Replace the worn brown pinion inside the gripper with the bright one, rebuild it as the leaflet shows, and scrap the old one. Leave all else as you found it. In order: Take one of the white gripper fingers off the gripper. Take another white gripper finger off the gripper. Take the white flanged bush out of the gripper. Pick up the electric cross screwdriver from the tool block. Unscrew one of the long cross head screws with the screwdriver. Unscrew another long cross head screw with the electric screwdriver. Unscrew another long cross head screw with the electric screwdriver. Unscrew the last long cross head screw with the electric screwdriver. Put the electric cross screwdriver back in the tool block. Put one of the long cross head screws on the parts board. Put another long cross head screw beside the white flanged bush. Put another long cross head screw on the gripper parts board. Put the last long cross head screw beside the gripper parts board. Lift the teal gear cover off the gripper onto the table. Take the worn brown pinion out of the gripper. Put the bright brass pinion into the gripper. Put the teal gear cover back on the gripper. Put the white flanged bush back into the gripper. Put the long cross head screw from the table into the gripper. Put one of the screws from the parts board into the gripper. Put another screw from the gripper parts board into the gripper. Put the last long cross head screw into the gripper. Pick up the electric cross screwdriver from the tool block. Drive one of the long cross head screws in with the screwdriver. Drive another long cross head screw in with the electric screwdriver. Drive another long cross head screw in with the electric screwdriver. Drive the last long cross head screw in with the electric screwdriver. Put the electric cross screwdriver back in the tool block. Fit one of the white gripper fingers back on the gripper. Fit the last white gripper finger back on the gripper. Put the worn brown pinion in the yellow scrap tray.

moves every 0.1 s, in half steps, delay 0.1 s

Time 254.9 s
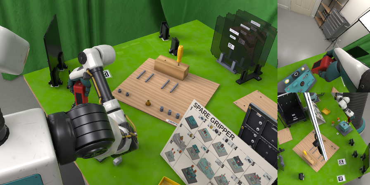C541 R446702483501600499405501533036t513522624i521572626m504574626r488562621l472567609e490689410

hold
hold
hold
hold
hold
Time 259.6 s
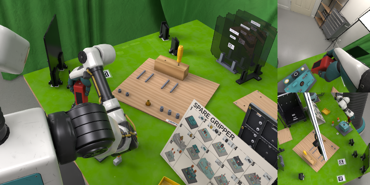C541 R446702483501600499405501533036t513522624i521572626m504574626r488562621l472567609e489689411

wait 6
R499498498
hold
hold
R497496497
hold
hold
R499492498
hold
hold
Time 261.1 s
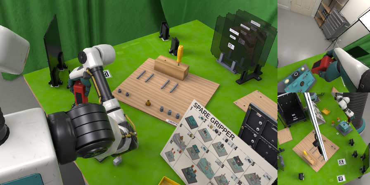C541 R446702483501600499405501533036t514522624i521572626m504574626r488562621l472567609e489689411

hold
hold
R498494494
hold
R499494496
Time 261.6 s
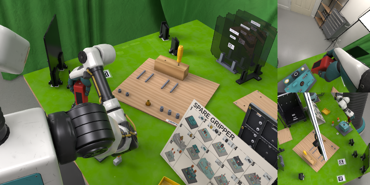C541 R446702483501600499405501533036t514522624i521572626m504574626r488562621l472567609e489689411

hold
hold
hold
hold
R499496496
R499498496
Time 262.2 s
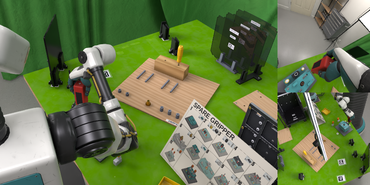C541 R446702483501600499405501533036t514522624i521572626m504574626r488562621l472567609e490689410

R499500496
R499500496
hold
hold
hold
hold
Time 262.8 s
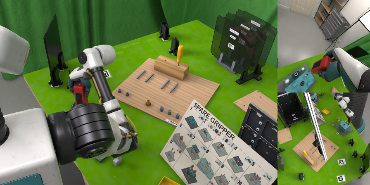C541 R446702483500600499405501533036t513522624i521572626m504574626r488562621l472567609e490689410

R499498498
hold
hold
hold
hold
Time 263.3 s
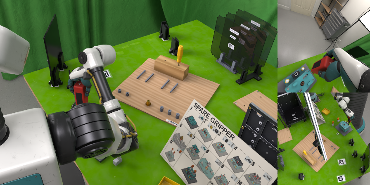C541 R447702483500600499405501533036t514522624i521572626m504574626r488562621l472567609e490689410

R499496498
hold
hold
R497492497
hold
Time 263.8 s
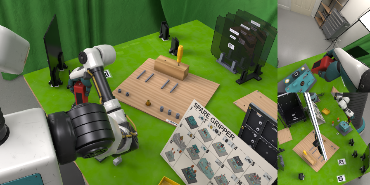C541 R447702483501600499405501533036t514522624i521572626m504574626r488562621l472567609e490689410

hold
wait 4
R497494497
hold
hold
hold
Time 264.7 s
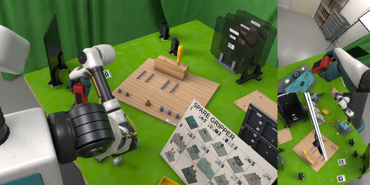C541 R446702483501600499405501533036t514522624i521572626m504574626r488562621l472567609e490689410

hold
R499496496
R499498496
R499500496
hold
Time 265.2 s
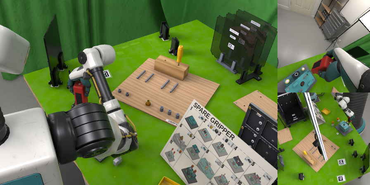C541 R446702482501600499405501533036t514522624i521572626m504574626r488562621l472567609e490689410

R499500496
hold
hold
R499498498
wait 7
R498494499
hold
hold
hold
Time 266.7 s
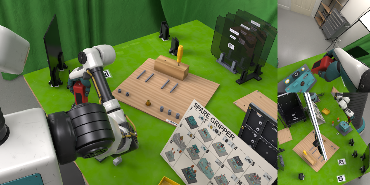C541 R446702483501600499405501533036t514522624i521572626m504574626r488562621l472567609e490689410

R499496496
R499494496
R499492496
R499490498
R499490498
R499490498
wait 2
